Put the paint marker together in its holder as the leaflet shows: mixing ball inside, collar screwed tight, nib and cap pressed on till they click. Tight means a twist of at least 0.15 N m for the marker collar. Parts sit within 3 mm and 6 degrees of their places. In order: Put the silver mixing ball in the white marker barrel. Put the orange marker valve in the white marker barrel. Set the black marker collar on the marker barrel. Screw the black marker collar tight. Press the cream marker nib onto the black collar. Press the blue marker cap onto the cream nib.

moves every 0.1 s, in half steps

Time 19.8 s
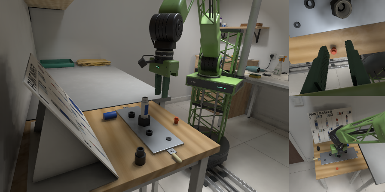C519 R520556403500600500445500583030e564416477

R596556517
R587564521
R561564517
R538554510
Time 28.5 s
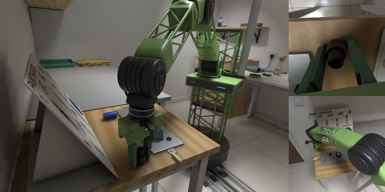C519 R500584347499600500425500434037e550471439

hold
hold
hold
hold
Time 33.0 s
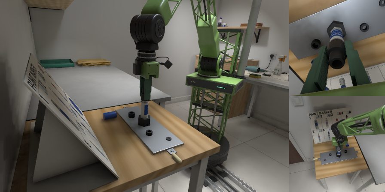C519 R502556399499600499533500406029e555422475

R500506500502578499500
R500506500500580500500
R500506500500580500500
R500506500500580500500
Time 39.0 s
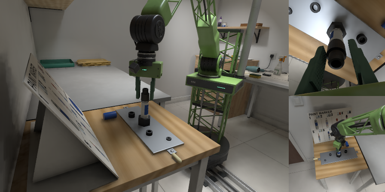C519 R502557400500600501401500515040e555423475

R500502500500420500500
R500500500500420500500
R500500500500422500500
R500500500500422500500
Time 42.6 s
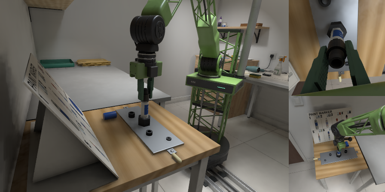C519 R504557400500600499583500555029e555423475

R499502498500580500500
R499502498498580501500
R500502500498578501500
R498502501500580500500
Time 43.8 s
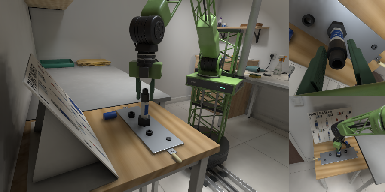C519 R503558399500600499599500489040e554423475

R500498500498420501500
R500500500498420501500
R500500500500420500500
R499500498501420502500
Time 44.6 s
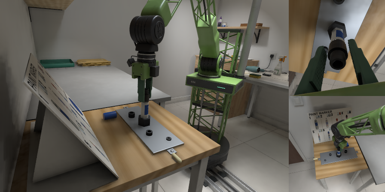C519 R503558400501600499549500587041e554423475

R498500501500420500500
R501500502500422500500
R500502500500422500500
R500500500500420500500
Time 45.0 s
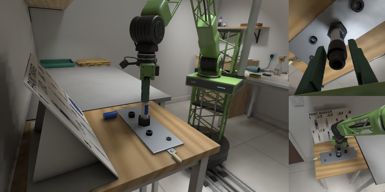C519 R503558400501600500482501598041e554423475

R500500500500420500500
R500498500500422500500
R500500500500422500500
R500500500500420500500
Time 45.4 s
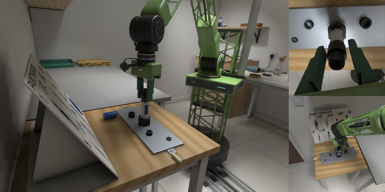C519 R502558400501600500434501575041e554423475

R500500500500420500500
R500500500500422500500
R500500500498422501500
R500500500498420501500
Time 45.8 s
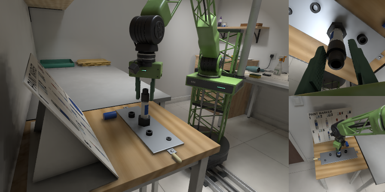C519 R502558400501600500401501516041e554423475

R500500500500420500500
R500500500500420500500
R500502500500422500500
R500500500501422502500
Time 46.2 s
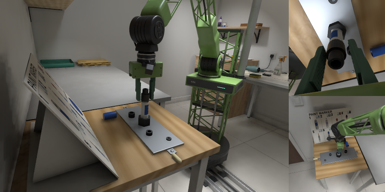C519 R502558400500600500407500462041e554423475

R500500500501420502500
R500500500500420500500
R500500500500422500500
R500500500500422500500
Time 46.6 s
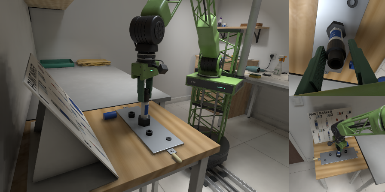C519 R502558399499600501446500416041e554423475

R500498500500436500480
R500500500500496500500
R500502500500554500500
R500500500500576500500
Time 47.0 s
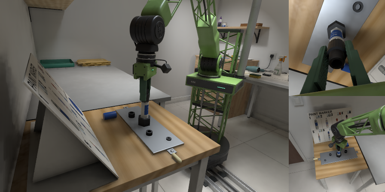C519 R502558399499600501466500406030e554423475

R500500500500580500500
R500500500500580500500
R500500500500580500500
R500500500500580500500
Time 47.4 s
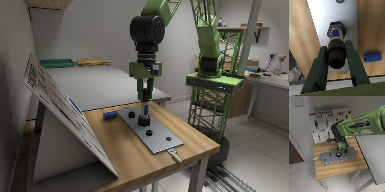C519 R502558400500600501414500450029e554423475

R500500500500578500500
R500500500500578500500
R500500500500580500500
R500500500498580501500
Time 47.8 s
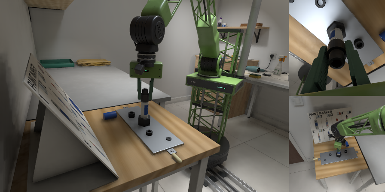C519 R502558400500600501400500501029e554423475

R500500500498580501500
R499500498499580498500
R499502498499578498500
R500502500500578500500
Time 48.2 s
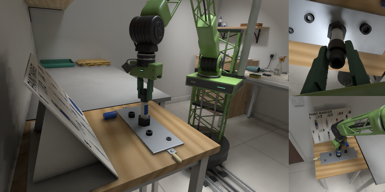C519 R502558400501600501424501565029e554423475

R500502500500580500500
R500502500500580500500
R500502500500580500500
R499502498500580500500
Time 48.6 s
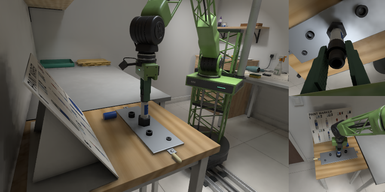C519 R503558400501600500468500595029e554423475

R499502498500578500500
R499502498498578501500
R499502498498580501500
R499502498498580501500
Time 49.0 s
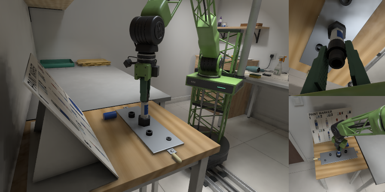C519 R503558400501600500536500593029e554424474

R499502498498580501500
R497502499498580501500
R497500499498578501500
R499502498498578501500
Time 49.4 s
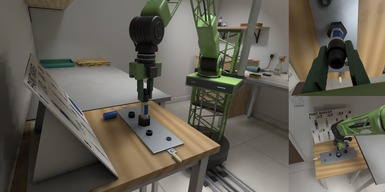C519 R503558400501600499579500561029e554424474

R500502500498580501500
R498502501500580500500
R498502501500580500500
R499502498501578502500
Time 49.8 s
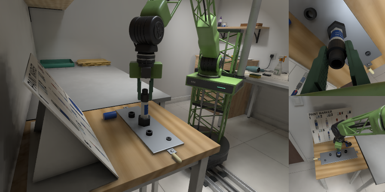C519 R503558399501600499600499504029e554423475

R500502500501568502500
R500502500500538500500
R500502500500512500500
hold
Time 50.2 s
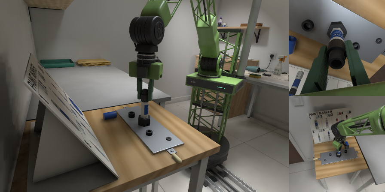C519 R503558399500600499593500464029e554423475

hold
R498502501500494500515
R498502501498464501511
R498500501498434501500
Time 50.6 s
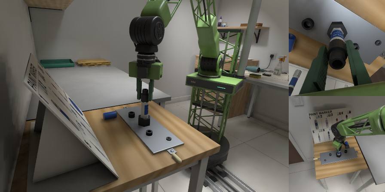C519 R503558399500600499597500476037e554423475

R500498500500422500500
R501498497500420500500
R502500499500420500500
R500500500500420500500
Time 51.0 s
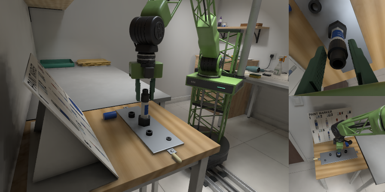C519 R503558399500600499593500536040e554423475

R500500500500422500500
R500500500500422500500
R500500500500420500500
R500500500500420500500
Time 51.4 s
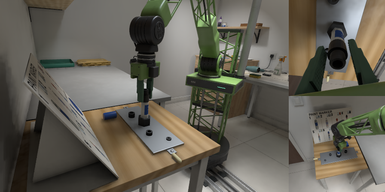C519 R503558400501600499562500579040e554424474

R500500500500422500500
R500498500500422500500
R500500500500420500500
R501500502500420500500
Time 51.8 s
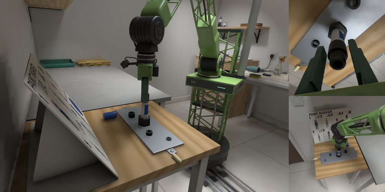C519 R503558400501600500497500600040e554423475

R500500500500422500500
R500500500500422500500
R500500500500420500500
R500500500498420501500
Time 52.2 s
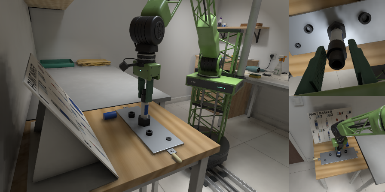C519 R503558400501600500440500580040e554423475

R500500500500422500500
R500500500500422500500
R499500498500420500500
R500500500500420500500
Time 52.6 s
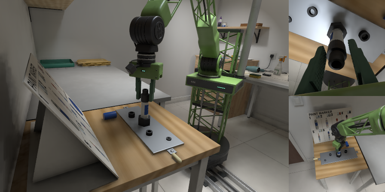C519 R502558400501600501405501530040e554423475

R500500500500420500500
R500500500500422500500
R500500500500422500500
R500500500500420500500
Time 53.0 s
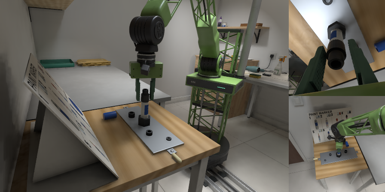C519 R502558400500600501403501477040e554423475

R500500500500420500500
R500500500498422501500
R500500500498422501500
R500500500500420500500
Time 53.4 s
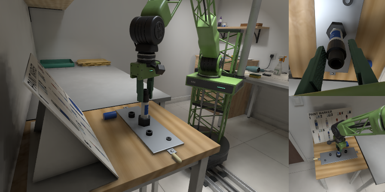C519 R502558399500600500440500420040e554423475

R500502500500420500500
R500502500500436500480
R498500501500496500500
R498500501500554500500
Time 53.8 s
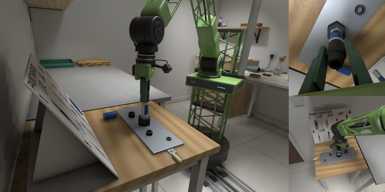C519 R502558399500600500472500404029e554424475

R500500500500578500500
R500500500500580500500
R500500500500580500500
R500500500500580500500
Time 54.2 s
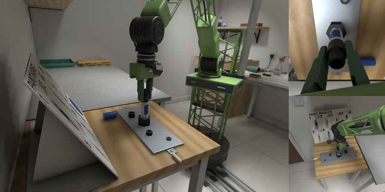C519 R502558400500600500427500431029e554423475

R499500498500580500500
R499500498500580500500
R500500500500580500500
R500500500500580500500
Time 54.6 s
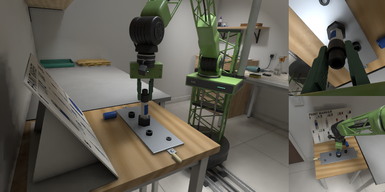C519 R502558400500600501400500494029e554424474

R500500500500580500500
R500500500500580500500
R500500500498580501500
R500500500498580501500
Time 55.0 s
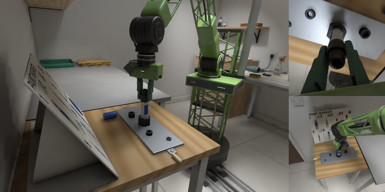C519 R502558400501600501415500553029e554423475

R499500498500578500500
R499500498500578500500
R499500498500580500500
R502500499498580501500
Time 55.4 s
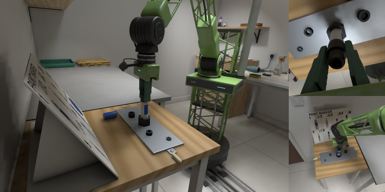C519 R503558400501600501462500592029e554424474

R502500499498580501500
R500500500498580501500
R499500498499580498500
R499500498499580498500
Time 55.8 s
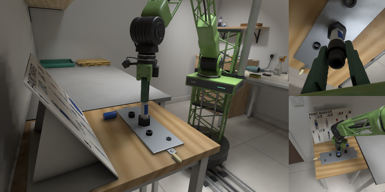C519 R503558400501600500515500599029e554424474

R499500498498580501500
R499500498498580501500
R499500498498580501500
R499500498498580501500
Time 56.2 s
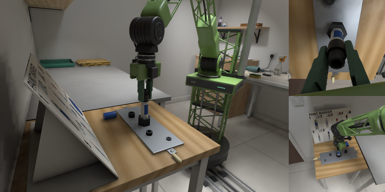C519 R503558399501600499575500566029e554424474

R500500500498580501500
R498500501500580500500
R498500501500582500500
R499500498500582500500
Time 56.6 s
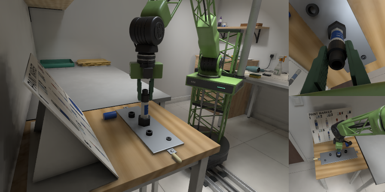C519 R503558399500600499599500510029e554424475

R500500500500568500500
R499500498500536500500
hold
hold
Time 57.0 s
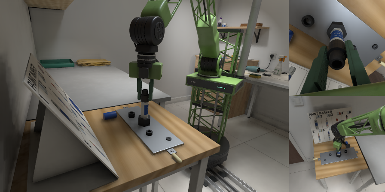C519 R503558399500600499598500480030e554424474

R498500501500514500500
R498500501500524500500
R500500500500522500500
R500500500500514500514
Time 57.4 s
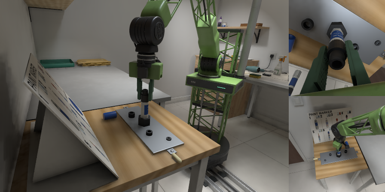C519 R503558399500600499595500470030e554423475

R500500500500508500510
hold
hold
hold
hold
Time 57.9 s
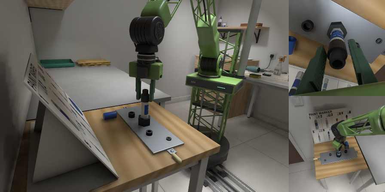C519 R503558399500600499594500465040e554423475

R497472499500500500496
R499446498500498500500
R502438496500486500500
R506450490500476500500
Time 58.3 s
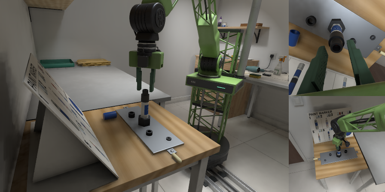C519 R503548398500600499596500472036e556420477

R518470464500470500500
R536494435500468500500
R544522413500468500500
R548530409500468500500
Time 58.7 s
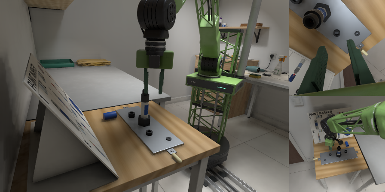C519 R511547383500600499600500496036e560423471

R548538409500468500500
R545544411498470501500
R544548413498470501500
R544552413500468500500
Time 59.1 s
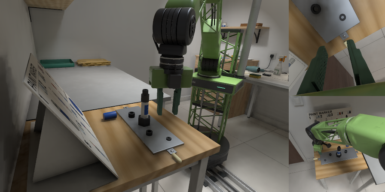C519 R521557363500600499598500520036e565436456

R542558414500468500500
R539558421498468501500
R531556439497468499500
R521552462497472499500
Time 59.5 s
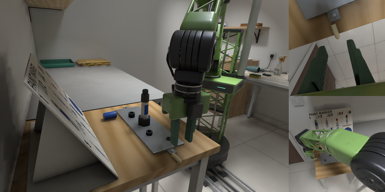C519 R529569349500600499591500541036e568451443

R509530483498482501500
R504508495
hold
hold
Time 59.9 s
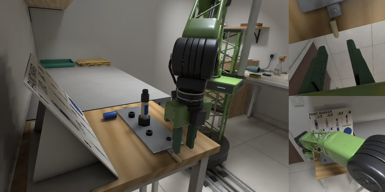C519 R530573347500600499588501548036e568454441

R498526504500500500496
R497550507
R497560507
R499548505500500500482
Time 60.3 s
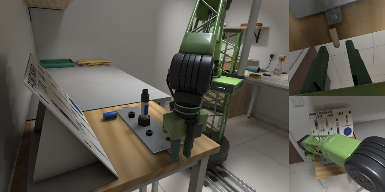C519 R529583348500600499588501548030e567457439

R500532500
R502516499
hold
hold
